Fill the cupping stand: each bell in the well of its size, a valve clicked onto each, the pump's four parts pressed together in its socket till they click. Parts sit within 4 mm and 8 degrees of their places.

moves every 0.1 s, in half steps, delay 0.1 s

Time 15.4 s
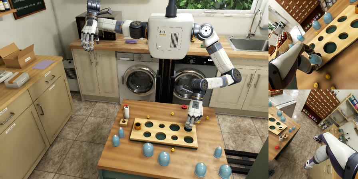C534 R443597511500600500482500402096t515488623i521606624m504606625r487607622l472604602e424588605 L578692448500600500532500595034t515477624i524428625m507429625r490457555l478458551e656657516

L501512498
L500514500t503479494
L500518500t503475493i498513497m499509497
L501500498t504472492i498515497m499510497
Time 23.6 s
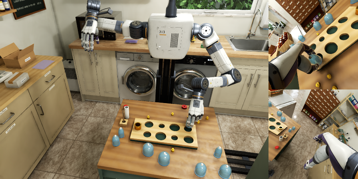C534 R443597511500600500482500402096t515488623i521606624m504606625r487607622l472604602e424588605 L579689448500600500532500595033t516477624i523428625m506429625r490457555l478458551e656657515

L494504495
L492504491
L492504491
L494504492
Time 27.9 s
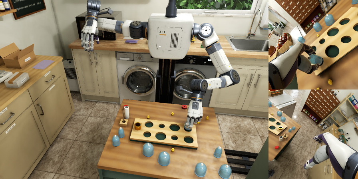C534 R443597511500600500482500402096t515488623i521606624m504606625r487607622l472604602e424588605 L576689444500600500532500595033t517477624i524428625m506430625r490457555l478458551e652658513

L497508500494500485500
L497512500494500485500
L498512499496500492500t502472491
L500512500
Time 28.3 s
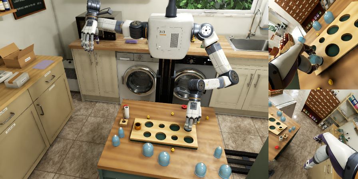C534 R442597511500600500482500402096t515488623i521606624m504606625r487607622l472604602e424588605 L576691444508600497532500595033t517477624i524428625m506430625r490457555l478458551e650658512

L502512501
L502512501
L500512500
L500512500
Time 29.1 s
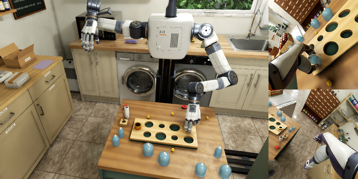C534 R443597511500600500482500402096t515488623i521606624m504606625r487607622l472604602e424588605 L576695444509600496532501595033t516477624i524428625m506430625r490457555l478458551e650659513

Lt500491498i499505499m500503499
L498498499t500501500i500499500m500499500
Lt500503500i500497500m500497500
Lt500504500i500495500m500496500
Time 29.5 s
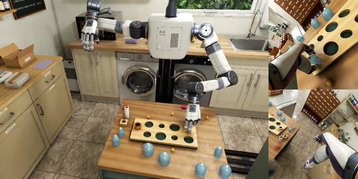C534 R443597511500600500482500402096t515488623i521606624m504606625r487607622l472604602e424588605 L576695444509600496532501595036t516479624i524426625m506428625r490457555l478458551e650659513

L500494500t500507500i500493500m500493500r500501502l500501501
L500468500t499506500i500496500r500502506l501502505
L500436500t499503500i500499500r500502504l501501504
L500412500r500502506l501501506
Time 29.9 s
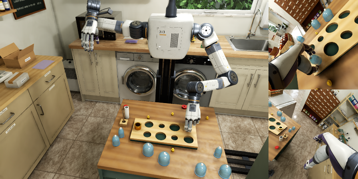C534 R443597511500600500482500402096t515488623i521606624m504606625r487607622l472604602e424588605 L576690444508600496532501595049t516485624i524420625m506421625r490458559l478460554e650658511

L500404500r500501505
L500404500l500501504
L500420500l500500502e495472465
L500450500r500500502
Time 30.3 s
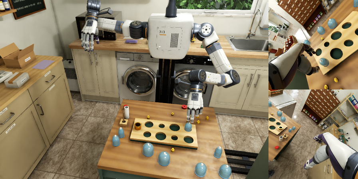C534 R443597511500600500482500402096t515488623i521606624m504606625r487607622l472604602e424588605 L576671444508600496532501595049t515485624i524421625m506421625r490460565l478461559e649653504

hold
hold
hold
B500496500
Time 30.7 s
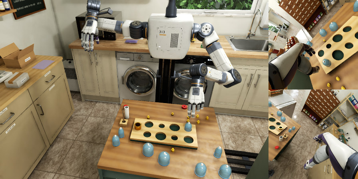C534 R443597511500600500482500402096t515488623i521606624m504606625r487607622l472604602e424588605 L576667444509600496532501595049t515485624i524421625m506421625r490460566l478461560e649652503

B500485500
B500469500
B500454500
B500446500
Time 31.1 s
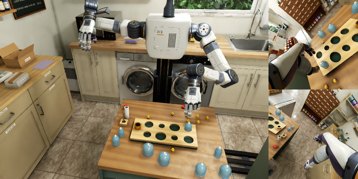C534 R433597513499600500482500402096t515488623i521606624m504606625r487607622l472604602e413588606 L567667446508600497532501595049t515485624i524421625m506421625r490460566l478461560e638652505

B499445500
B499452500
B500463500
B500480500
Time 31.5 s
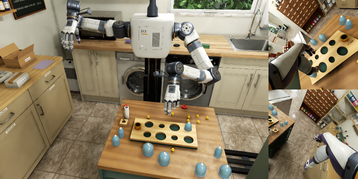C534 R410598518501600500482500402096t515488623i521606624m504606625r487607622l472604602e392588611 L544667451509600496532501595049t515485624i524421625m506421625r490460566l478461560e617652509

B500495496
B500502482
B500502463
B500500447
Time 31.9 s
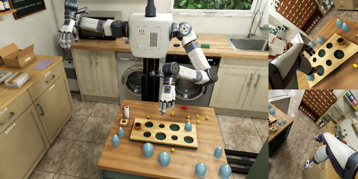C534 R408597523500600500477500403096t515488623i521606624m504606625r487607622l472604602e392588618 L538668449508600496536501593049t515485624i524421625m506421625r490460566l478461560e612652505

B500499439
B500499440
B500500449
B500500464
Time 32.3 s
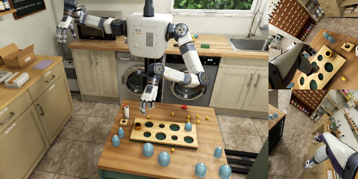C534 R396598546500600500461500408096t515488623i521606624m504606625r487607622l472604602e399588641 L511667451508600495552500586049t515485624i524421625m506421625r490460566l478461560e596652493

B500500483
hold
hold
hold
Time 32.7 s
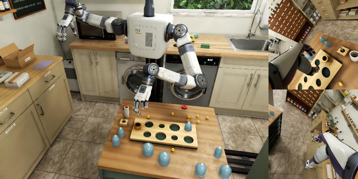C534 R396597550500600500458500409096t515488623i521606624m504606625r487607622l472604602e400588645 L508667452508600494554501584049t515485624i524421625m506421625r490460566l478461560e593652491

hold
hold
hold
hold
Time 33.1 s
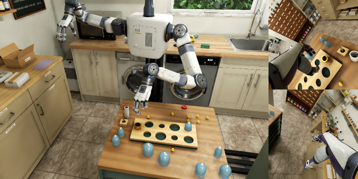C534 R395597550500600500458500409096t515488623i521606624m504606625r487607622l472604602e400588645 L508667452507600494554501584049t515485624i524421625m506421625r490460566l478461560e593652491

hold
L477500481502508501500t500502500i500499500m500499500
L451502462503518503500
L432516447503528503500
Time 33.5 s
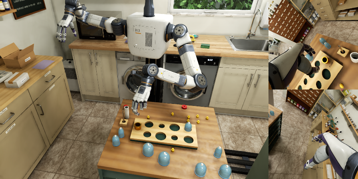C534 R396597550500600500458500409096t515488623i521606624m504606625r487607622l472604602e400588645 L504667448506600495559500581051t515486624i524420625m506420625r490460566l478461560e589651489

L425530440505532504500
L423536436505536504500
L423536436503536505500
L423538439503536505500
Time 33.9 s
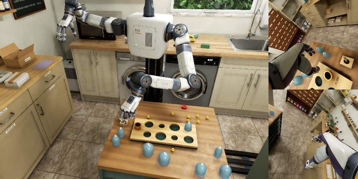C534 R395597550500600500458500409096t515488623i521606624m504606625r487607622l472604602e400588645 L487674435504600498577499564052t515487624i524420625m506420625r490460566l478461560e577647485

L426540442503536505500
L439542452503528505500
L455540463502520504500
L477526481
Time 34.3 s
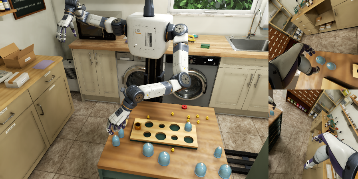C534 R395598549500600500458500409096t515488623i521606624m504606625r487607622l472604602e400588645 L474683425501600501589499546052t515487624i524420625m506420625r490460566l478461560e563643482

hold
hold
L502500501
L500506500
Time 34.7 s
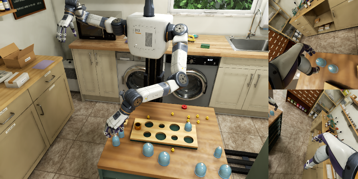C534 R396597550500600500458500409096t515488623i521606624m504606625r487607622l472604602e400588645 L474684425500600500589500545052t515487624i524420625m506420625r490460566l478461560e561643482

L497532497
L498558496
L500566500
L500556500
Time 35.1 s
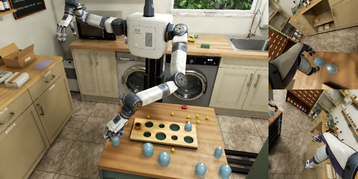C534 R395598550500600500458500409096t515488623i521606624m504606625r487607622l472604602e400588645 L473693424500600500589500545052t515487624i524420625m506420625r490460566l478461560e560645484

L500532500
L500512500
hold
hold
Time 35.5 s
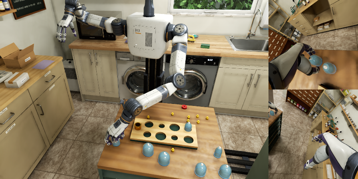C534 R395597550500600500458500409096t515488623i521606624m504606625r487607622l472604602e400588645 L473697424500600500589500545052t515487624i524420625m506420625r490460566l478461560e559646485

Lt500494500i500506500m500506500
L500502500t500488500i500512500m500512500
Lt500488500i500512500m500512500
Lt500490500i500510500m500510500
Lt500496499i499502499m500501499
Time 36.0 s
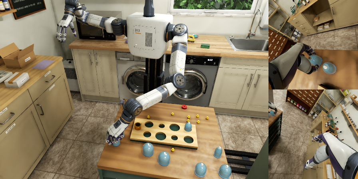C534 R395597550500600500458500409096t515488623i521606624m504606625r487607622l472604602e400588645 L473698424500600500589500545036t515480625i524429625m506430626r490460566l478461560e559646485

Lt502483496i498506498m500506497r500500497l501500498
Lt503472492i498511497m500511495
L501494498t503470490i498515496m500513495r500500497l501500497
L507466501t503469490i498517496m500515495r500500497
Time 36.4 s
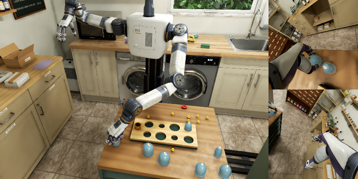C534 R395597550500600500458500409096t515488623i521606624m504606625r487607622l472604602e400588645 L473698424500600500589500545034t515478624i524428625m506430625r490460564l479461558e559646485

L516438503r500500497l501500497
L548436511r500500497
L583452519500498500500r500500497l500500498
L609478525r500499497l500500498
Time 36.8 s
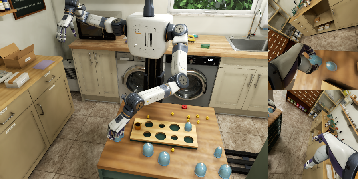C534 R395598550500600500458500409096t515488623i521606624m504606625r487607622l472604602e400588645 L480687426500600500589500545033t515478624i524429625m506430625r490460560l479461555e571647484

L613498526502498501500e615514518
L615508528503498500500r500499498l500499498
L612510528503498500500
L596514525501498498500
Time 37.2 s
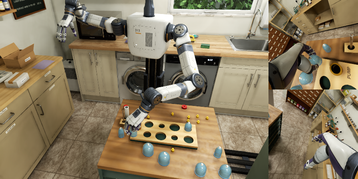C534 R396597550500600500458500409096t515488623i521606624m504606625r487607622l472604602e400588645 L503686431500600500588500547033t515478624i524429625m506430625r490459558l479460552e594649489

L576520518500498500500r500499499l500499499
L544514510
hold
Lr499499499
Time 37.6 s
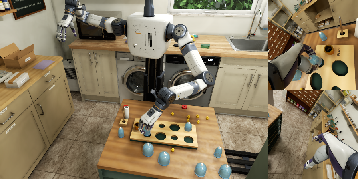C534 R396597550500600500458500409096t515488623i521606624m504606625r487607622l472604602e400588645 L517689434499600499588501548033t515478624i524429625m506430625r490458557l478459551e604649493

hold
hold
L500506503
L500510503
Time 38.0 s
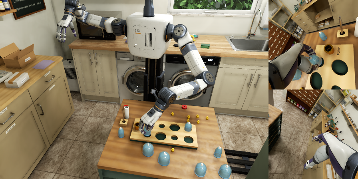C534 R395598550500600500458500409096t515488623i521606624m504606625r487607622l472604602e400588645 L516689434500600500588500548033t515478624i524429625m506430625r490458556l478459551e604649493

L500512503
L499512502
L499512502
L500512500
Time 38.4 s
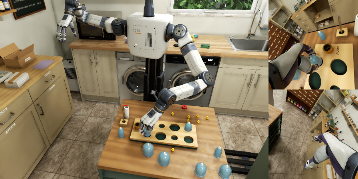C534 R395597550500600500458500409096t515488623i521606624m504606625r487607622l472604602e400588645 L516691435500600500588500548033t515478624i524429625m506430625r489458556l478459551e604650494

L500512500
L500512500
L500512500
L500510500
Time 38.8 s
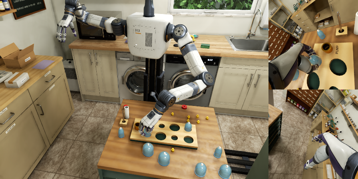C534 R395597550500600500458500409096t515488623i521606624m504606625r487607622l472604602e400588645 L516694435500600500588500548033t515478624i524429625m506430625r489458556l478459551e604651494

L500506500
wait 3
Lt502483496i498509498m500509497
Lt500498500i500501500m500501500
L502500501t500502500i500498500m500498500
Lt500503500i500496500m500496500
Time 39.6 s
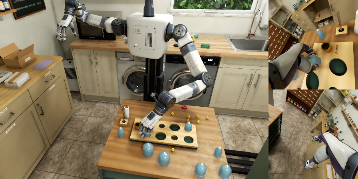C534 R395597550500600500458500409096t515488623i521606624m504606625r487607622l472604602e400588645 L516695435500600500588500548036t515479624i525428625m506429625r489458556l478459551e604651494

Lt500508500i500491500m500491500r500501502l500500502
L500496497t500517500i499482500m500482500r500501504l500501503
L499472492t500513500i499487500m500486500
L498446483i499494500r500501506l501502505
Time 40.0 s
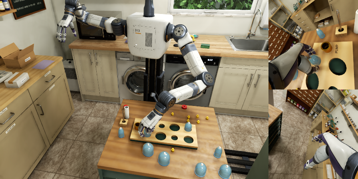C534 R395597550500600500458500409096t515488623i521606624m504606625r487607622l472604602e400588645 L516694435500600500588500548062t515491625i524414626m506415626r490459559l478459553e604650494

L500440456500496500500m500499500l501500503
L499454429501492498500r500501505l500500503
L499470411501492498500r500500502l500500502
L498486408500492500500t500499500r500500502
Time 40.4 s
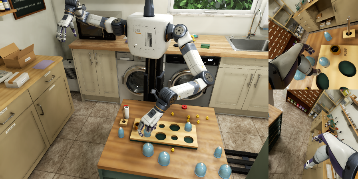C534 R396597550500600500458500409096t515488623i521606624m504606625r487607622l472604602e400588645 L516683424500600500586500551069t515495624i524412626m506412625r490460565l478460557e597645487

L501502423500494500500
L499512445500496500500l501500501
L501510470
hold
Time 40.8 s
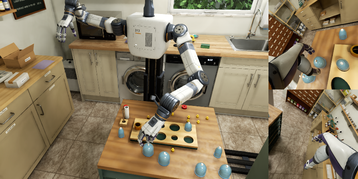C534 R395597550500600500458500409096t515488623i521606624m504606625r487607622l472604602e400588645 L516684410500600501584499554068t515495624i524412626m506412625r490460566l479461559e590642482

L500500500
hold
L500506500
L500530500
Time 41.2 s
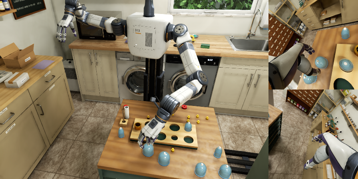C534 R395597550500600500458500409096t515488623i521606624m504606625r487607622l472604602e400588645 L516684409500600501584499554068t515495624i524412626m506412625r490460566l479461559e590642483

L499556502
L500566503
L500556500
L500534500
